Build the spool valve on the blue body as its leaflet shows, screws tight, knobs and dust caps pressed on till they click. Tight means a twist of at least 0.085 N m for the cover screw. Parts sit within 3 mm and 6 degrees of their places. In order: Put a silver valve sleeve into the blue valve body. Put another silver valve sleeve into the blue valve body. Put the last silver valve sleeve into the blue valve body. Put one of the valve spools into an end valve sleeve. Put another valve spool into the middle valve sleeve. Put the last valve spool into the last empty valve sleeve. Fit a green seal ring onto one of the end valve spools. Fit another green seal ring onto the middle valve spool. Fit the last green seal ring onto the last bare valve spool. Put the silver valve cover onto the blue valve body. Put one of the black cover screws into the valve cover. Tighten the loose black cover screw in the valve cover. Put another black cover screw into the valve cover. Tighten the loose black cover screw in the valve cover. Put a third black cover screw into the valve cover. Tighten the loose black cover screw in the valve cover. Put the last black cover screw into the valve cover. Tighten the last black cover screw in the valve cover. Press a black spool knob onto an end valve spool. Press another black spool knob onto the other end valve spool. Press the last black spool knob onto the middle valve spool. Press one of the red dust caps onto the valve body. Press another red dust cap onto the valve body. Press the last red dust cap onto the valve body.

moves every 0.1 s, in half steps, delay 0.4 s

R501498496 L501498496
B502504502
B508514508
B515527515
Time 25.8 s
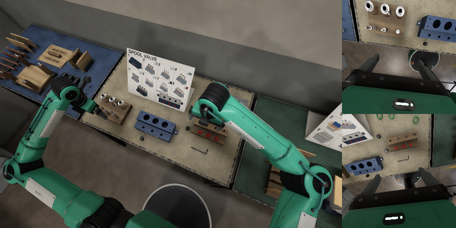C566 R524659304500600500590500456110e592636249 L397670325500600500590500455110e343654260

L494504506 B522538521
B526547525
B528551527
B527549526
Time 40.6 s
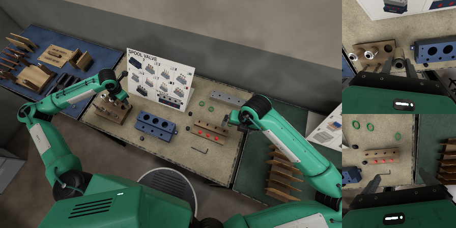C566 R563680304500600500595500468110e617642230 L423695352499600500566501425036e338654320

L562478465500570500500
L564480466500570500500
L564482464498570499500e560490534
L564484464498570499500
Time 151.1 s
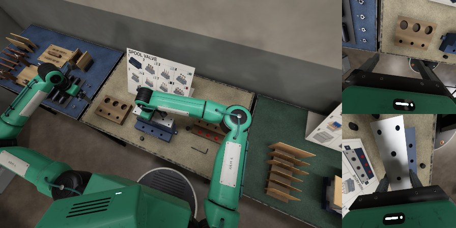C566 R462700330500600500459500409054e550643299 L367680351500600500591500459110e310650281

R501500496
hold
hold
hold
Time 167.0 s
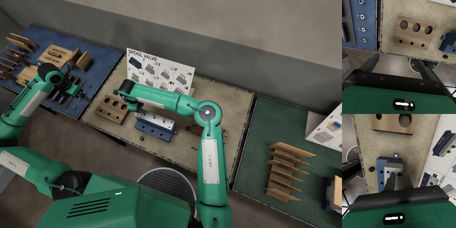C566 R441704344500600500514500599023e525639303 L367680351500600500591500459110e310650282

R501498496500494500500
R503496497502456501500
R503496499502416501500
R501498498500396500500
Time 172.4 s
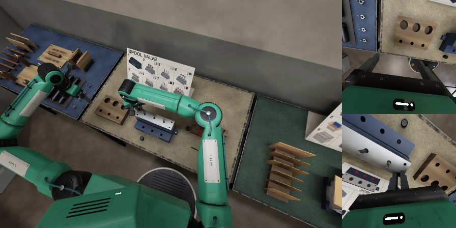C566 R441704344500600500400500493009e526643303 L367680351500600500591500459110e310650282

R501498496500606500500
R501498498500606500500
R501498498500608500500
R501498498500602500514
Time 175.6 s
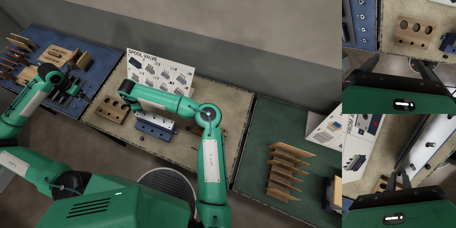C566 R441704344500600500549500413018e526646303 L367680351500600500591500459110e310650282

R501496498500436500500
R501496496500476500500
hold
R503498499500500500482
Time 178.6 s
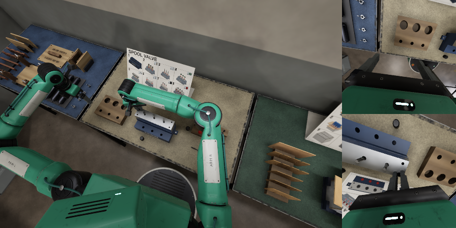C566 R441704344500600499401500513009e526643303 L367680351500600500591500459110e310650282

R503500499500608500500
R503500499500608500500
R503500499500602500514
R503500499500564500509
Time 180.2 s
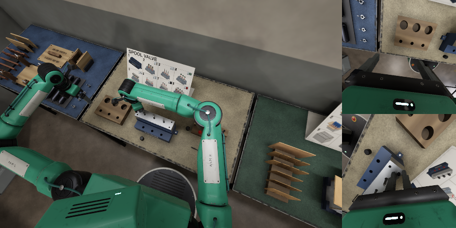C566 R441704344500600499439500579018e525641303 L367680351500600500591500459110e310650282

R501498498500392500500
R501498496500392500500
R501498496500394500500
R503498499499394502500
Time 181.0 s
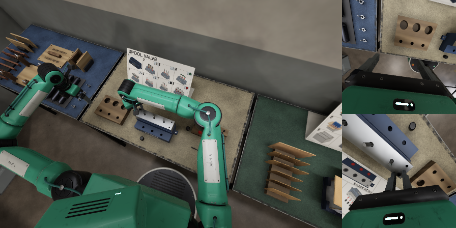C566 R441704344501600500422500438018e525644303 L367680351500600500591500459110e310650282

R503498499500394500500
R501498498500394500500
R501498496500392500500
R501498496500392500500
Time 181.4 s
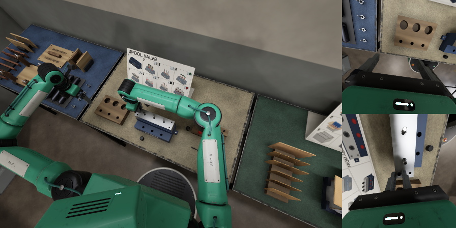C566 R441704344500600500490500401018e526645303 L367680351500600500591500459110e310650282

R501498496500392500500
R501498498500394500500
R501498498500402500500
R501498498500436500500
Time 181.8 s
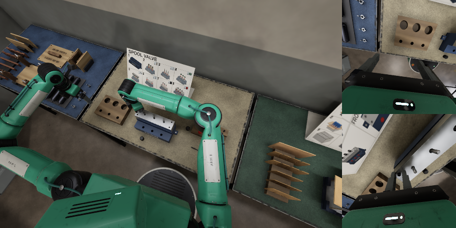C566 R441704344500600500564500423018e526646303 L367680351500600500591500459110e310650282

hold
hold
R501498496500500500482
hold
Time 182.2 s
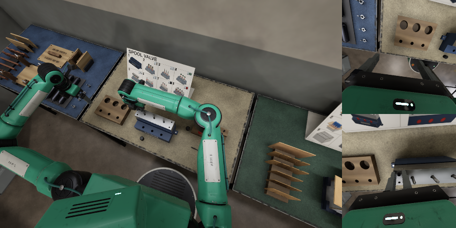C566 R441704344500600500599500485018e526647303 L367680351500600500591500459110e310650282

hold
hold
hold
hold
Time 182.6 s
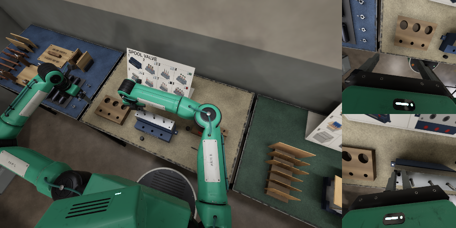C566 R441704344500600500599500490009e526647303 L367680351500600500591500459110e310650282

R501498498500544500500
R501498498500588500500
R501498498502606501500
R501498498502606501500
R501498498500608500500
R501498498500608500500
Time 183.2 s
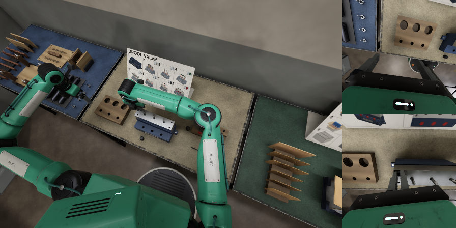C566 R441704344500600500591500459009e525647303 L367680351500600500591500459110e310650282

R501498498502606501500
R501498498502608501500
R501498498502608501500
R501498498500606500500
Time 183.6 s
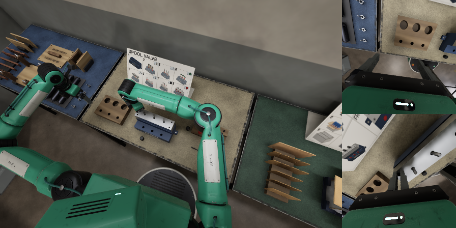C566 R441704344501600500536499407009e525646303 L367680351500600500591500459110e310650282

R501498498500606500500
R501498498502608501500
R501498498502608501500e500504500
R501498498500606500500
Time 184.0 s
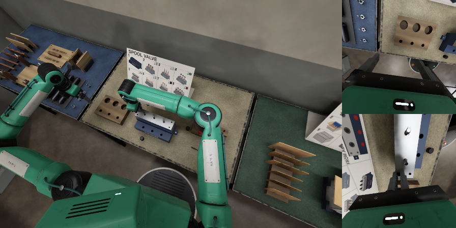C566 R441704344500600500458500409009e525645303 L367680351500600500591500459110e310650282

R501498498500606500500
R501498498500608500500
R501498498500608500500
R501498498500606500500
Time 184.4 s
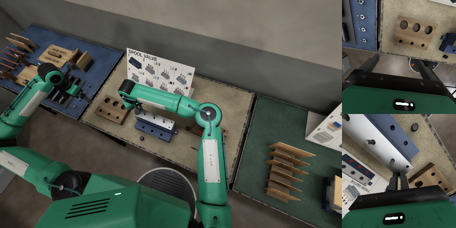C566 R441704344500600500406500465009e526644303 L367680351500600500591500459110e310649281

R501498498500606500500
R501498498501608498500
R501498498501608498500
R501498498500606500500
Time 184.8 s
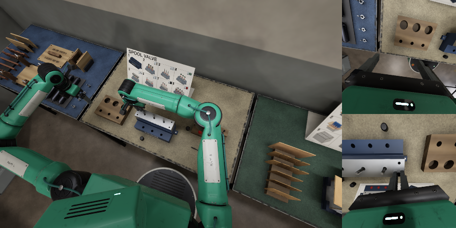C566 R441704344500600499410500543009e525643303 L367680351500600500591500459110e310649281

R501498498502606501500
R501498498502600501515
R501498498500564500510
R503498499500524500500
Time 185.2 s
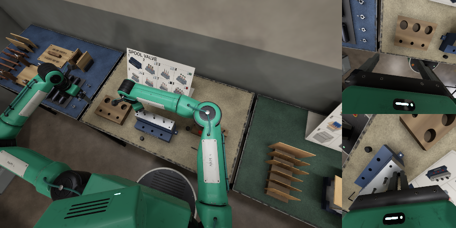C566 R441704344500600500467500594009e525641303 L367680351500600500591500459110e310649281

hold
R503496497500492500500
R501496496500456500500
R501496496500416500500
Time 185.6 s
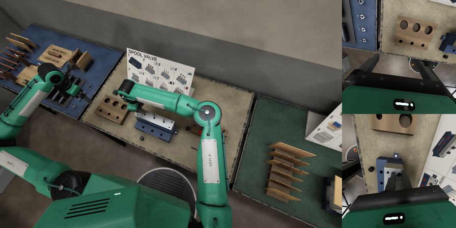C566 R441704344500600500514500599019e525640303 L367680351500600500591500459110e310649281

R501498498500396500500
R501498498500394500500
R501498496500394500500
R501498496500394500500
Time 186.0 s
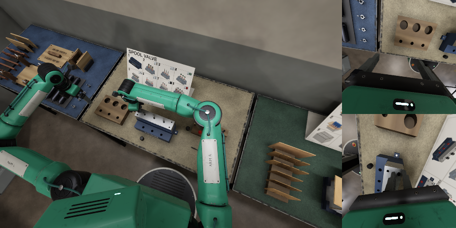C566 R441704344500600500483500599019e525641303 L367680351500600500591500459110e310649281

R501498498499392502500
R501498498499392502500
R501498498502394501500
R501498496502394501500
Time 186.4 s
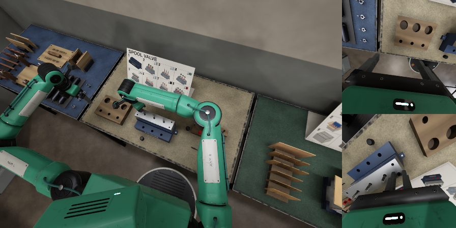C566 R441704344500600500419501558019e525642303 L367680351500600500591500459110e310649281

R501498496500394500500
R501498496500394500500
R501498498500392500500
R501498498500392500500
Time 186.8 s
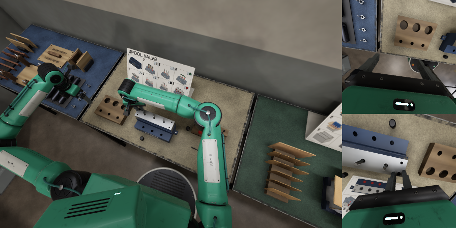C566 R441704344500600500401500483019e525644303 L367680351500600500591500459110e310649281

R501498498500394500500
R501498496500394500500
R503498497500394500500
R503498497500394500500
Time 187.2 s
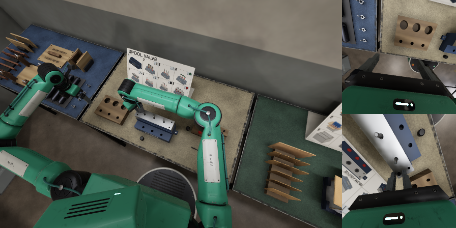C566 R441704344501600500443500418019e525645303 L367680351500600500591500459110e310649281

R501498498499394502500
R501498498499392502500
R501498496500392500500
R501498496500394500500
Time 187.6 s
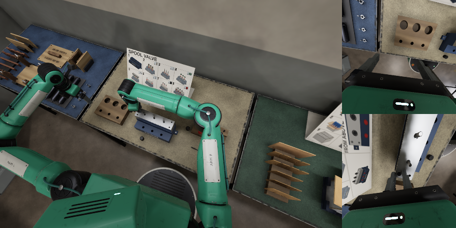C566 R441704344501600500518500402019e525646303 L367680351500600500591500459110e310649281

R501498496500394500500
R501498498502400501500
R501498498502436501500
hold
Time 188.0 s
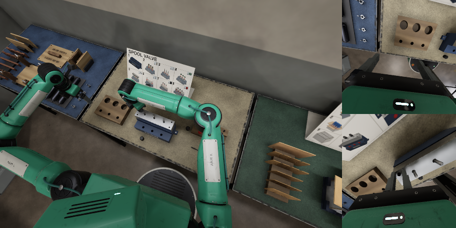C566 R441704344500600500582500443019e526646303 L367680351500600500591500459110e310649281

hold
R501498496500500500481
hold
hold
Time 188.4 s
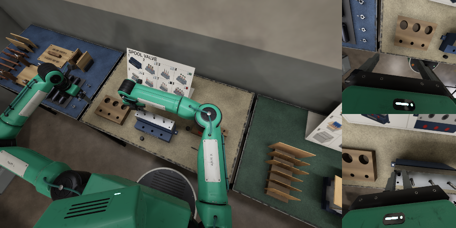C566 R441704344500600501599500488019e526647303 L367680351500600500591500459110e310649281

hold
hold
hold
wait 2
R501498498500544500500
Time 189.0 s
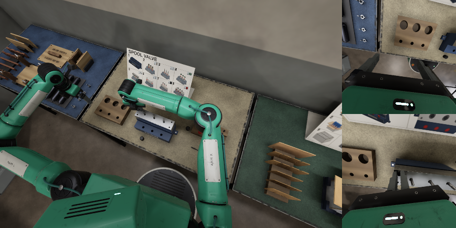C566 R441704344500600500599500488009e526647303 L367680351500600500591500459110e310649281

R501500498500588500500
R501500498500606500500
R501500498500606500500
R501500498500606500500
R501500498500606500500
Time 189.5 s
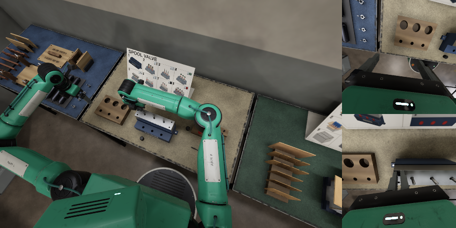C566 R441704344500600500591500458009e526646303 L367680351500600500591500459110e310649281

R501500498502608501500
R501500498502608501500
R501498498500606500500
R501498498500606500500
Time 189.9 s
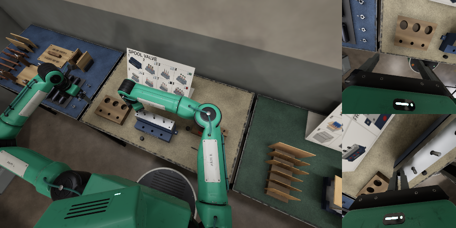C566 R441704344500600500535500406009e525646303 L367680351500600500591500459110e310649281

R501498498500606500500
R501498498502606501500
R501498498502608501500
R501498498500608500500
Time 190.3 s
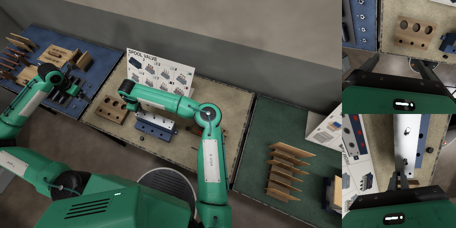C566 R441704344500600500458500409009e525645303 L367680351500600500591500459110e310649281

R501500498500606500500e491504501
R501500498500606500500
R501498498502606501500
R501498498502606501500
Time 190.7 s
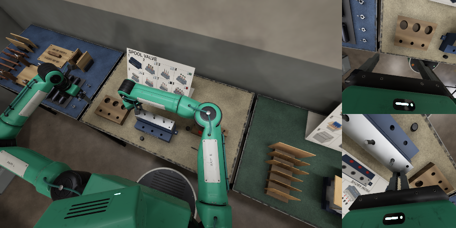C566 R441704344500600500406500467009e525644303 L367680351500600500591500459110e310649281

R501498498500608500500
R501498498500608500500
R501498498500606500500
R501498498500606500500
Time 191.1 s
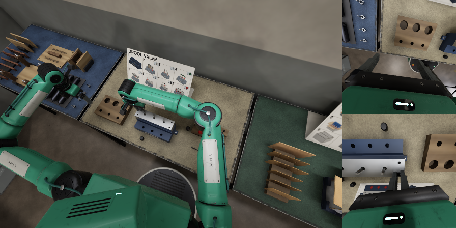C566 R441704344500600500410500543009e525643303 L367680351500600500591500459110e310650282

R501498498500606500500
R501498498500600500514
R501498498500562500509
R501498498500524500500
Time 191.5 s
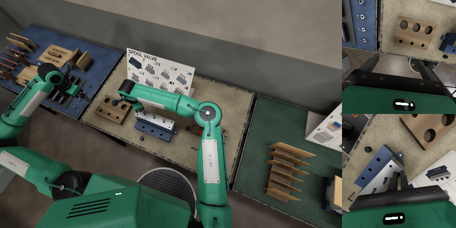C566 R441704344500600500467500594009e525641303 L367680351500600500591500459110e310650282

hold
R501498496500492500500
R501498496500456500500
R501498496500418500500
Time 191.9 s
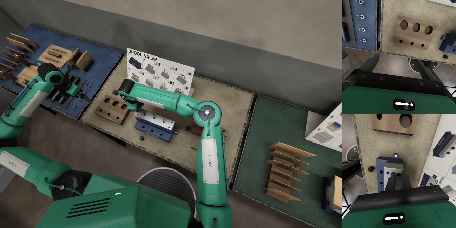C566 R441704344500600500514500599018e525640303 L367680351500600500591500459110e310650282

R503498499500400500500
R503498499502396501500
R501498496502396501500
R501498496500396500500
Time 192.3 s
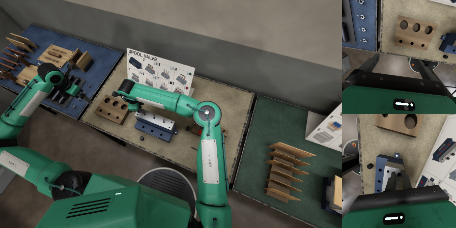C566 R441704344500600500484500599018e525640303 L367680351500600500591500459110e310650282

R501498496500396500500
R501498496500396500500
R501498496500394500500
R501498498500396500500
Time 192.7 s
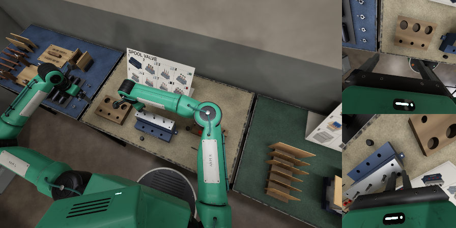C566 R441704344500600500420500560018e525642303 L367680351500600500591500459110e310650282

R501498498500396500500
R503498499502396501500
R503496499502394501500
R501496496500396500500
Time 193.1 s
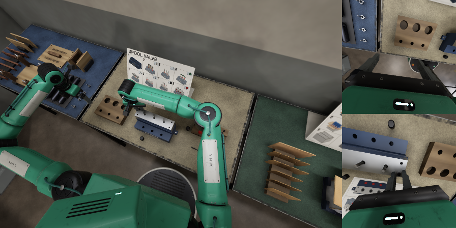C566 R441704344500600499401500487018e525644303 L367680351500600500591500459110e310650282

R499498496500396500500
R501500498500396500500
R501498498500396500500
R501498496500396500500
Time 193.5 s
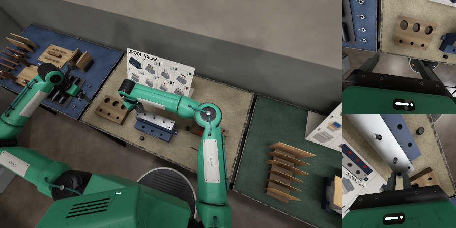C566 R441704344500600500439500421018e526645303 L367680351500600500591500459110e310650282

R501498496500396500500
R501498496500396500500
R501498498500396500500
R501498498500394500500
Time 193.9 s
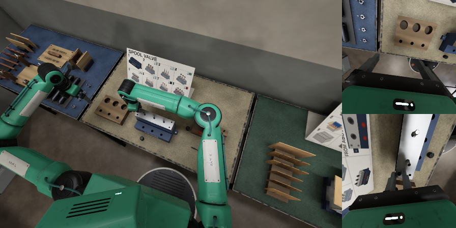C566 R441704344500600500511500401018e526646303 L367680351500600500591500459110e310650282

R501498498500394500500
R501498498500402500500
R501498498500440500500
R501498496500478500500
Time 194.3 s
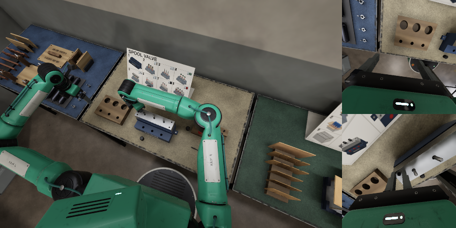C566 R441704344500600500577500437018e526647303 L367680351500600500591500459110e310650282

hold
R503498499500500500482
hold
R501498498
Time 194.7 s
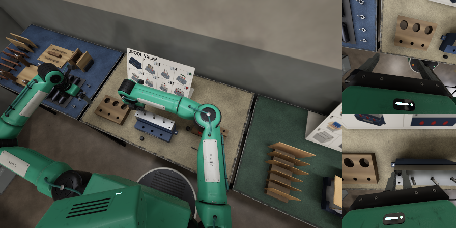C566 R441704344500600500598500478018e525647303 L367680351500600500591500459110e310650282

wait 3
R501498498500544500500
R501498498500588500500
R501500498502606501500
R501500498502608501500
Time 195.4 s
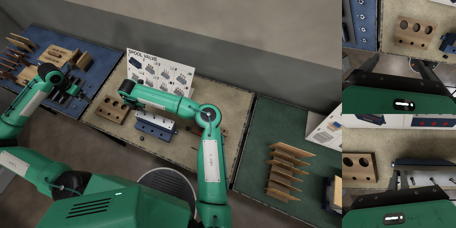C566 R441704344500600500598500478009e526647303 L367680351500600500591500459110e310650282

R501500498500608500500
R501502498500608500500
R501502498500608500500
R501502498502608501500
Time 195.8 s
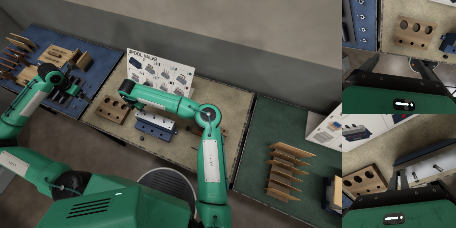C566 R441704344500600500568500426009e526646303 L367680351500600500591500459110e310650282

R501504498502608501500
R501504498500608500500
R501504498500608500500
R501504498500608500500e493506502
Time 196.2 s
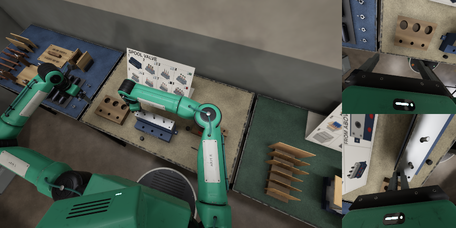C566 R441704344500600500494500400009e526645303 L367680351500600500591500459110e310650282

R501502496500608500500
R501502496500608500500
R501502496500608500500
R501504496500602500500
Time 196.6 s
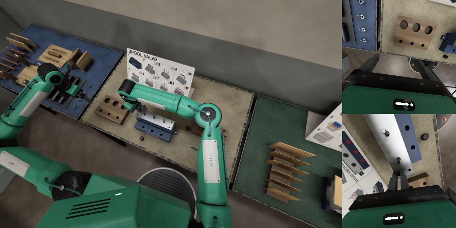C566 R441704344500600500425500434009e525645303 L367680351500600500591500459110e310650282

R499504496500576500500
R499506496500548500500
R499508496500532500500
R499510496500528500500
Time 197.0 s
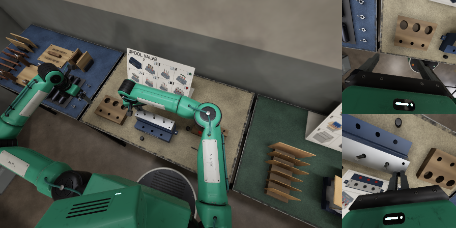C566 R441704344500600500400500507009e525644303 L367680351500600500591500459110e310650282

R499510496500528500500
R501510496500530500500
R501510496500530500500
R501510496500530500500
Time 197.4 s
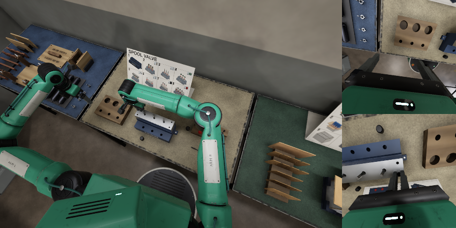C566 R441704344500600500409500542009e525643303 L367680351500600500591500459110e310650282

R499510496500528500500
R499510496500528500500
R499510496500530500500
R499510496500530500500
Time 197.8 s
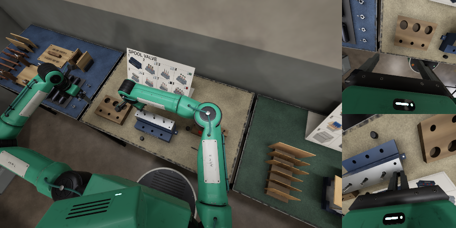C566 R441704344500600500420500560009e525643303 L367680351500600500591500459110e310650282

R499510496500530500500
R499510496500530500500
R499510497500528500500
R499510497500528500500
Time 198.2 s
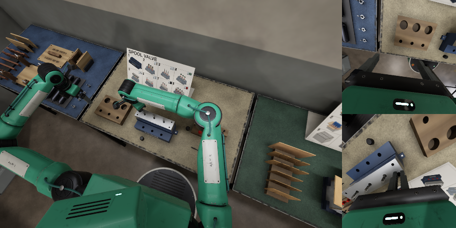C566 R441704344500600500435500576009e525642303 L367680351500600500591500459110e310650282

R501510498500530500500
R501510498500530500500
R501510498500530500500
R501510498500530500500
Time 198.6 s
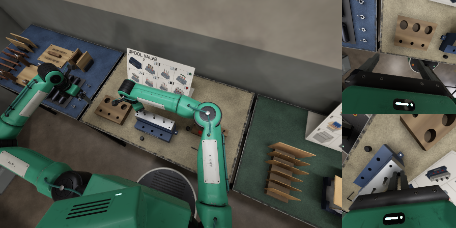C566 R441704344500600500452500588009e525642303 L367680351500600500591500459110e310650282

R501510498500530500500
R501510498500530500500
R501510498500528500500
R501508498500526500515
